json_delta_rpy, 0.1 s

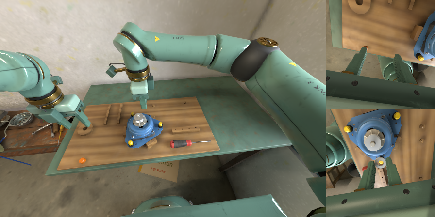R 465 34 214, 0 0 -100, 100 0 0, 23. L 409 274 191, 1 0 -100, 0 -100 0, 56. Base. Camera 162 -8 524, 65 -7 -75, -11 -99 0

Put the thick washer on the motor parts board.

{"right": {"position": {"x": 8.7, "y": -20.1, "z": -6.1}, "grip": 0.00}}
